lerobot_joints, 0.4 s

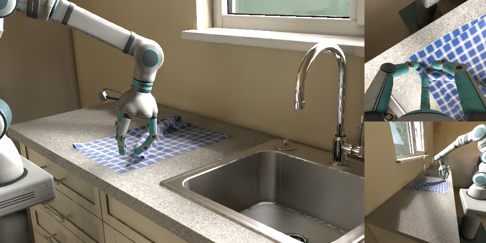R joints 28 -4 25 99 3 77 -60, 338 -233 62, -22 18 -96, 85 51 -10, 40, tips 0 -30 178, 26 15 179, -26 15 179. Camera -367 -1386 538, 60 75 -29, 77 -63 -5
{"j1.pos": 28.5, "j2.pos": -4.4, "j3.pos": 25.0, "j4.pos": 99.1, "j5.pos": 3.2, "j6.pos": 76.8, "j7.pos": -59.7, "grip.pos": 22, "thumb_x.pos": 0.0, "thumb_y.pos": -29.7, "thumb_z.pos": 178.5, "index_x.pos": 25.8, "index_y.pos": 14.9, "index_z.pos": 179.0, "middle_x.pos": -26.3, "middle_y.pos": 15.2, "middle_z.pos": 178.7}

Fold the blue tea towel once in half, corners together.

{"j1.pos": 21.6, "j2.pos": -17.9, "j3.pos": 26.9, "j4.pos": 111.6, "j5.pos": -5.4, "j6.pos": 63.5, "j7.pos": -49.1, "grip.pos": 22, "thumb_x.pos": 0.0, "thumb_y.pos": -30.0, "thumb_z.pos": 178.5, "index_x.pos": 26.3, "index_y.pos": 15.4, "index_z.pos": 178.6, "middle_x.pos": -27.0, "middle_y.pos": 15.8, "middle_z.pos": 178.9}
